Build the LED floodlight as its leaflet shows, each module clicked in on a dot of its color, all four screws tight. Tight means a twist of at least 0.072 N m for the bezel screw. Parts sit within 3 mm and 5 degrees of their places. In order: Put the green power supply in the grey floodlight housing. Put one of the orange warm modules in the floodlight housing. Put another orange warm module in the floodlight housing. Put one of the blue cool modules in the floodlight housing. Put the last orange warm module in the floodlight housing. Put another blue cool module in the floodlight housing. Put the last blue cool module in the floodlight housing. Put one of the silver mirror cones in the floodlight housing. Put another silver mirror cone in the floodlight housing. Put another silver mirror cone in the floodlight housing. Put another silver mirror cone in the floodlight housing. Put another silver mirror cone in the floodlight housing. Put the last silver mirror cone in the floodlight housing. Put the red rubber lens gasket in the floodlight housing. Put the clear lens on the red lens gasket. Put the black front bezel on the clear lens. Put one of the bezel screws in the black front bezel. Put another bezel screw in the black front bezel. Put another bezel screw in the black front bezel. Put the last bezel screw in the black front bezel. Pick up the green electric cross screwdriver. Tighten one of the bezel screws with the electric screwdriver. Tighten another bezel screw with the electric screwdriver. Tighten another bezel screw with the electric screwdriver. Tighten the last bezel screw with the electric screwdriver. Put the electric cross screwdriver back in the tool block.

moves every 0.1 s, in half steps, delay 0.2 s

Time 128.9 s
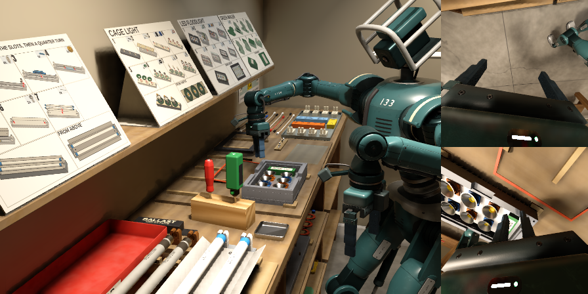C517 R537646696509598485459518589024e591589752 L570627486500600500563500578110e642593493

R504500564509436513500
R503508555511438512500
R500516544510448509500
R501528534505466506500
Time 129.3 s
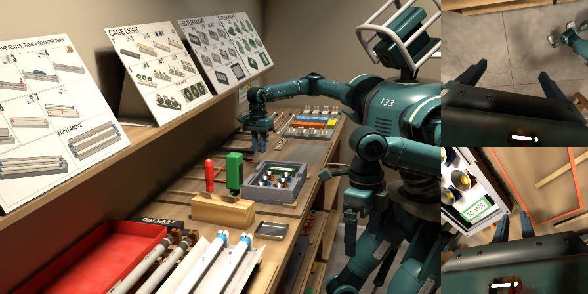C517 R537646711504600495419506559024e598589755 L570627486500600500563500578110e642593493

R501544525503484503500
R500556515
R500556506500498500500
R500546500
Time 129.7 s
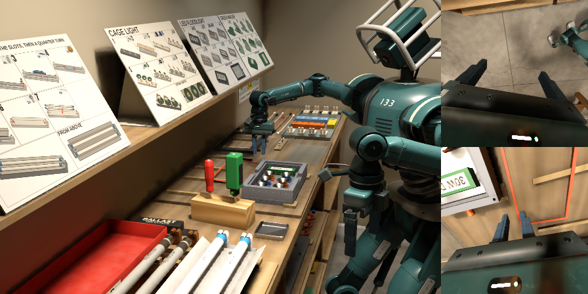C517 R537652719500600500406500535024e602591757 L570627486500600500563500578110e642593493

R500534500
R500516500
hold
hold
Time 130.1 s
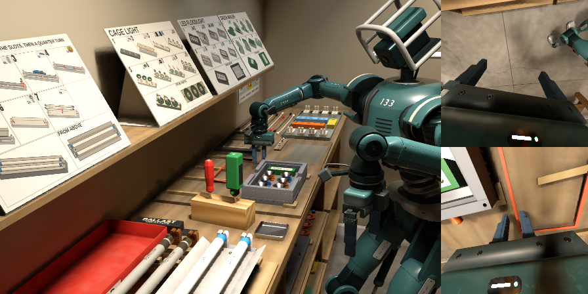C517 R537662719500600500406500534024e602592757 L570627486500600500563500578110e642593493

hold
hold
R498510499
R496520499502502499500
R496524499
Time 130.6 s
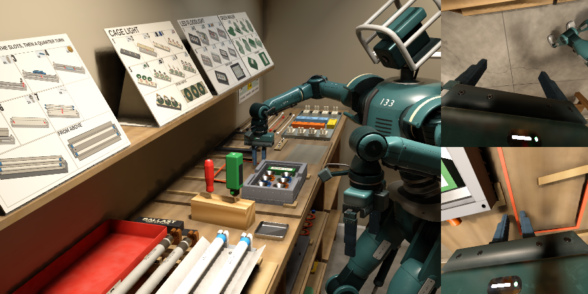C517 R537663719500600500406500534024e602592757 L570627486500600500563500578110e642593493

R498522501500500500500
R499512502
R502504501500500500476
hold
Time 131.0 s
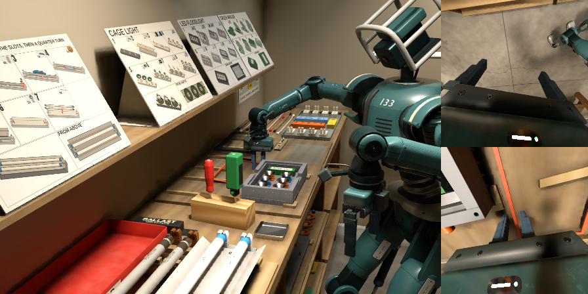C517 R537667719500600501406500535024e600593756 L570627486500600500563500578110e642593493

hold
hold
hold
hold
hold
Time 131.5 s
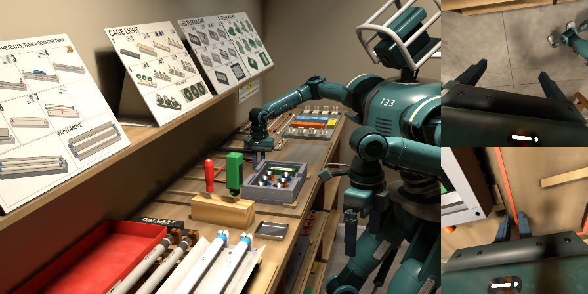C517 R537667719500600500406500535013e600593756 L571627486500600500563500578110e642593493

R498504501
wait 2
R493500502
R491498503
R486498504
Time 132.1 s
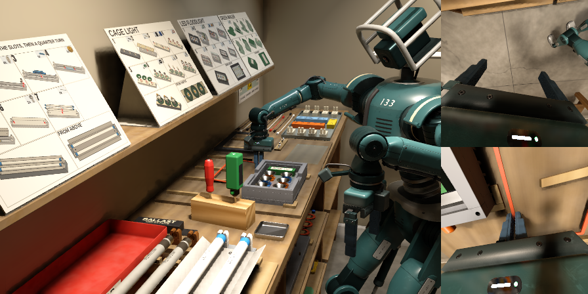C517 R537667719501600500406500535006e600593756 L571627486500600500563500578110e642593493

R484498504
R484500504
R489500503500500500518
R493500502
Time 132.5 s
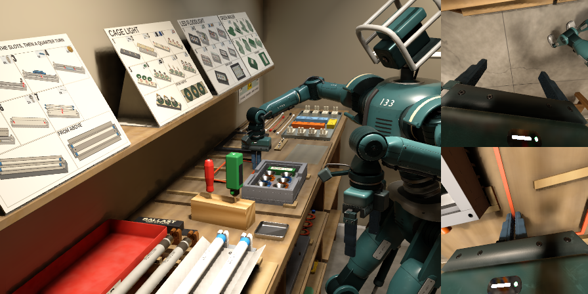C517 R534667720500600501406500535006e598593755 L570627486500600500563500578110e642593493

hold
hold
hold
hold
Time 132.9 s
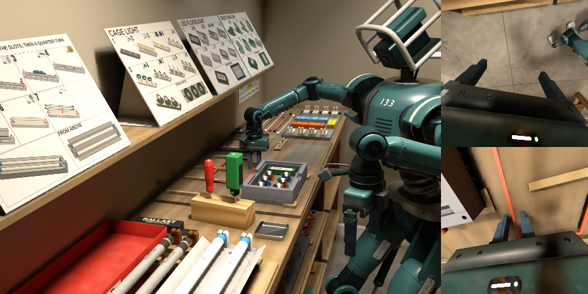C517 R533667720500600501406500535024e597593755 L570627486500600500563500578110e642593493

R501488498
R499478496
R493478481
R485484464
R481490453e463494483
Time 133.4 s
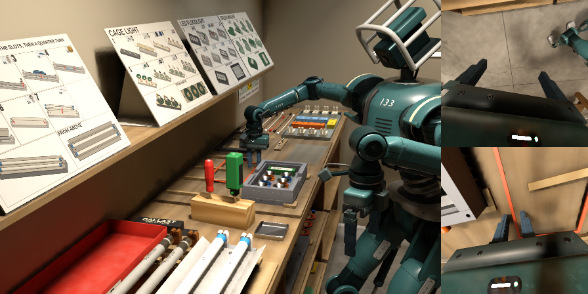C517 R533665720500600501406500535024e597593755 L570627486500600500563500578110e642593493

R479496450e463492483
R483498458
R489500467
R494500484
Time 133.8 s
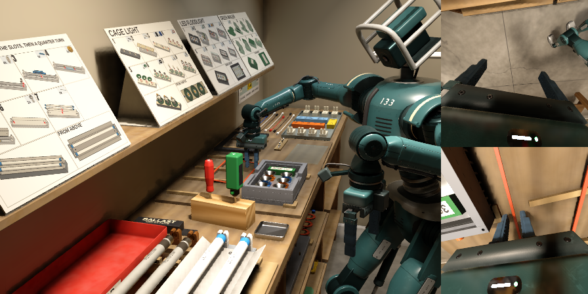C517 R529662711500600501406500535024e590592752 L570627486500600500563500578110e642593493

R497500495
hold
hold
hold
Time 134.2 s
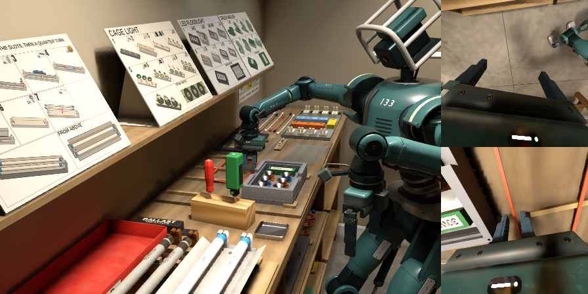C517 R527662706500600501406500535024e587592750 L570627486500600500563500578110e642593493

R504512501
R506522500498500499500
R504526499
R502522501
R500514500
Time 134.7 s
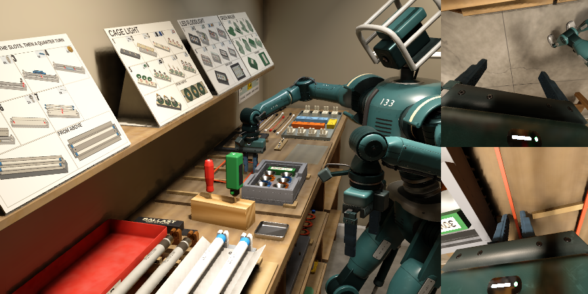C517 R528665706501600500406501535024e587593750 L570627486500600500563500578110e642593493

R500504500500500500476
hold
hold
hold
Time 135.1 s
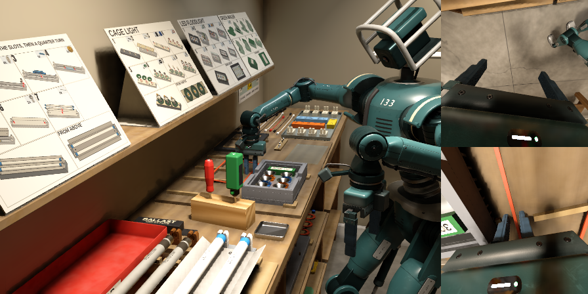C517 R528667706501600500406501535016e587593750 L570627486500600500563500578110e642593493

hold
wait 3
R500490500
R500472500
R500444500
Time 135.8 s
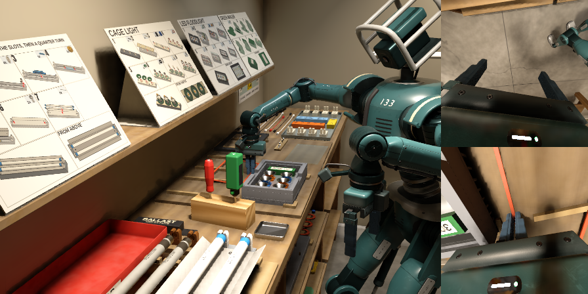C517 R528667706501600500406501535006e587593750 L570627486500600500563500578110e642593493

R504424495
R518422476
R534430454
R552458430
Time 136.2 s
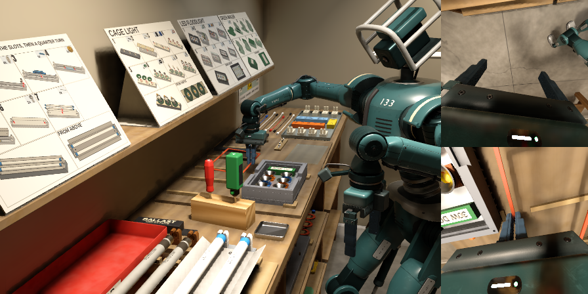C517 R529654705500600500406500535006e589591751 L570627486500600500563500578110e642593493

R563486412499500498500e484488489
R570502404
R571502402497500497500
R570502404497500497500
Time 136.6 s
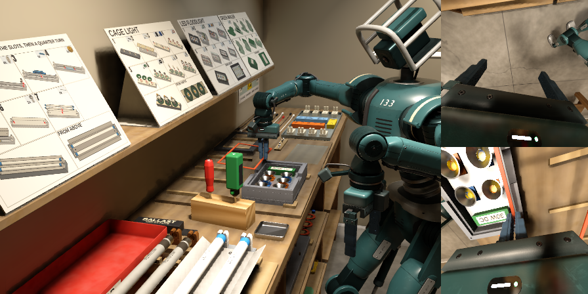C517 R541647689501600500406501535006e587588750 L570627486500600500563500578110e642593493

R568502405497500497500
R561502414
R549504431499500498500
R532510455
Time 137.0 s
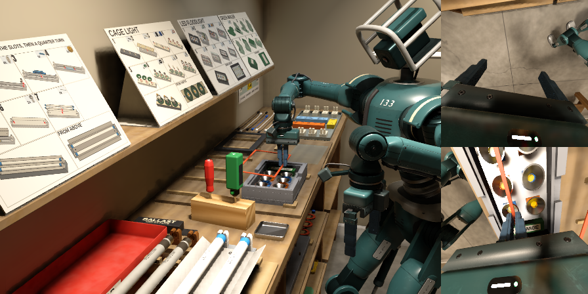C517 R557647669503600499406503535006e578588743 L570627486500600500563500578110e642594493

R518516476
R507514492
hold
R500500500
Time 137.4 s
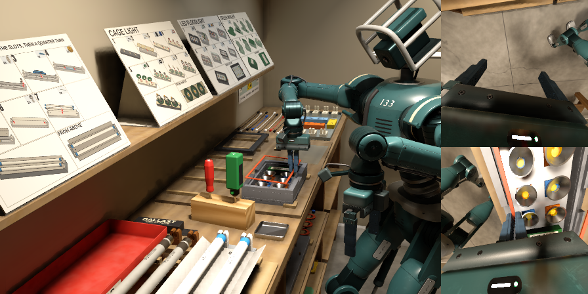C517 R563650661504600499406504535006e571589736 L570627486500600500563500578110e642594493

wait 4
R505506504499500496500
R508512507497498491500e509500511
R507516506
R505516504499498496500
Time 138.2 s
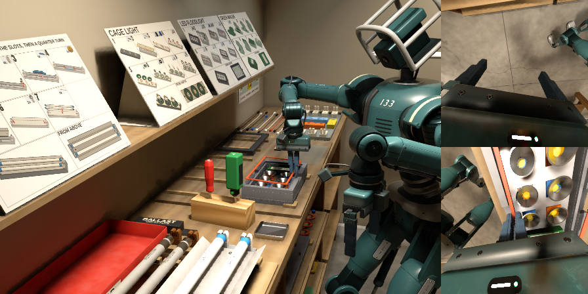C517 R564650661505600498406505535006e571589736 L570627486500600500563500578110e642594493

R503514503501500498500
R499512502
R500508500
hold
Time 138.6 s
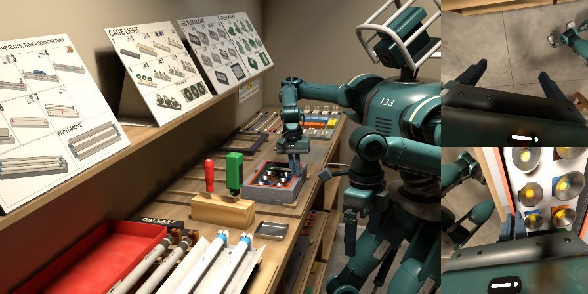C517 R565653662509600497406509534006e572590737 L570627486500600500563500578110e642593493

hold
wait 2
R500500500500500500514 L496494513
R500498500500500500508 L492488529
R500492500 L484478547
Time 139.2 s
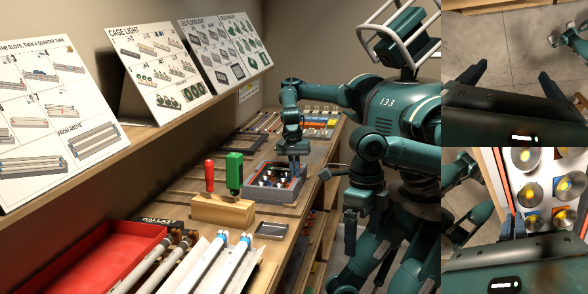C517 R565655662509600497406509534006e572591737 L570627486500600500563500578110e642593493

R500482500 L478470567
R499476502 L474466580
R499474504500502500500 L473464584
R500470508501514502500 L473462586e450486508
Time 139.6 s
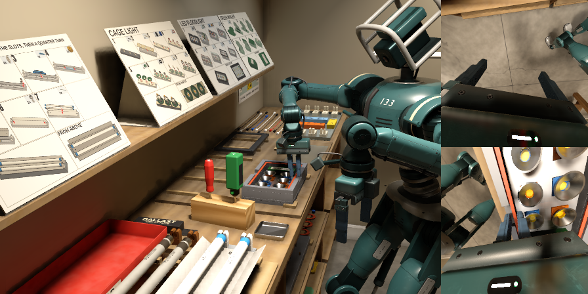C517 R565653662509600497406509534014e572590737 L567623496500600500563500577110e638594494

R499466516504528507500 L473462586
R500464521503538509500 L473460586
R500464523503538509500 L473462586
R499470518504530507500 L474464580e464438516
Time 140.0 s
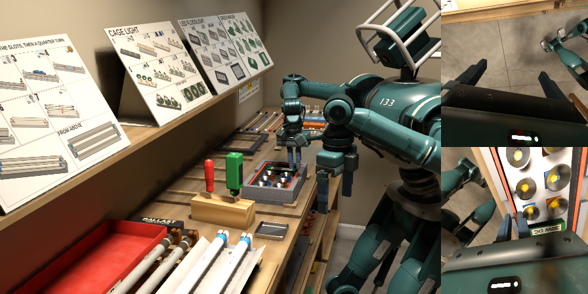C517 R564646664506600498410506544014e574587739 L561614514500600500563500578110e626592496

R499480512503520505500 L477468572e468440518
R500492506501510502500 L483476551e477456516
R499498502 L488486534e484472512
L493492517e494488505
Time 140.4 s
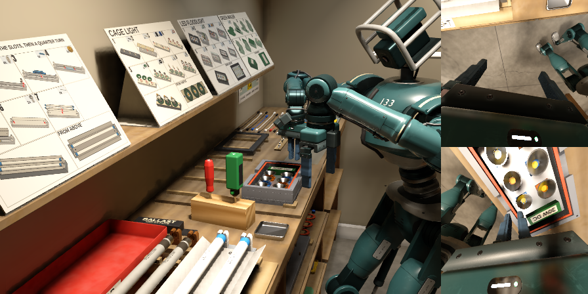C517 R564640668499600499423500563014e578585742 L556606532500600500563500578110e617581500

Le500498500
hold
hold
B500498497
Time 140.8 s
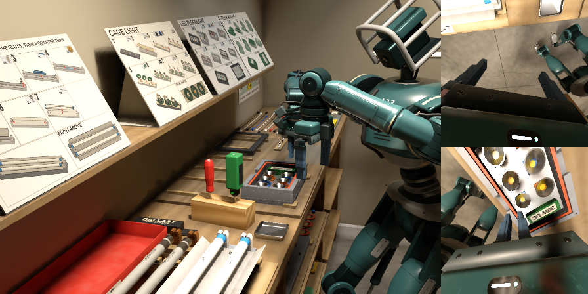C517 R564639668499600500423499564014e578585742 L554604537500600500563500578110e614577501

B498494489
B496488477
B495482464
L501498504 B494476454
B492472446
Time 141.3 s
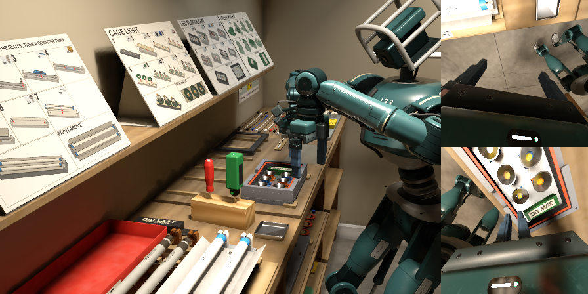C517 R566639673499600500426499567014e582585747 L551605542500600501566499575110e610578505

B490469440
B489467437
B489466435
B490467436
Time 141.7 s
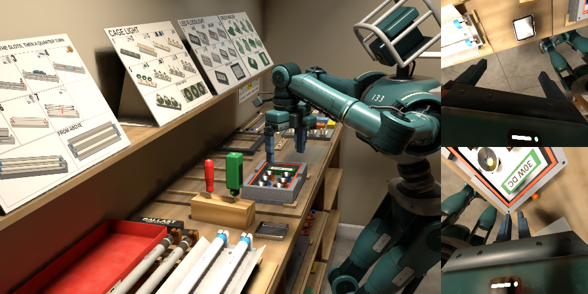C517 R576639698499600500437499578014e604585769 L541605572501600500577499564110e593578526

B491469439
B491472445
B492475453
B494481463
